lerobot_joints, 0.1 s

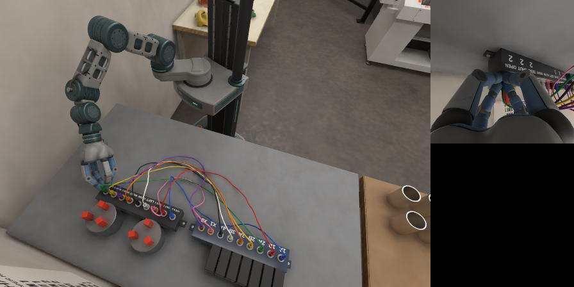R joints 42 -52 44 90 -32 8 -74, 708 160 71, 41 60 -68, -29 80 52, 7, tips 0 -12 157, 11 0 157, 0 14 158, -14 0 158. Torso joints 588. Base. Camera 672 662 806, -42 -36 -83, -67 74 2
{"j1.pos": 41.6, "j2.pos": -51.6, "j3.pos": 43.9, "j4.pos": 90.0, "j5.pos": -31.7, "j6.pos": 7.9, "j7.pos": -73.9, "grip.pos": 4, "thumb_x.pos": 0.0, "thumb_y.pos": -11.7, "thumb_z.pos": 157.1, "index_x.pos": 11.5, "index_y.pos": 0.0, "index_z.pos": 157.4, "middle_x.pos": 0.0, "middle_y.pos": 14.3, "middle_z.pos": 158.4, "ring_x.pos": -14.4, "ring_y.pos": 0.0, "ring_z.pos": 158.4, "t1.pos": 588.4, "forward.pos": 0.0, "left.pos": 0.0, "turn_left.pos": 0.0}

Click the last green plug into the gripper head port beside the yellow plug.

{"j1.pos": 35.0, "j2.pos": -48.1, "j3.pos": 42.1, "j4.pos": 84.8, "j5.pos": -24.7, "j6.pos": 24.2, "j7.pos": -69.6, "grip.pos": 0, "thumb_x.pos": 0.0, "thumb_y.pos": -11.5, "thumb_z.pos": 157.3, "index_x.pos": 12.3, "index_y.pos": 0.0, "index_z.pos": 157.4, "middle_x.pos": 0.0, "middle_y.pos": -19.7, "middle_z.pos": 135.4, "ring_x.pos": 19.8, "ring_y.pos": 0.0, "ring_z.pos": 134.4, "t1.pos": 587.5, "forward.pos": -0.1, "left.pos": 0.0, "turn_left.pos": 0.0}
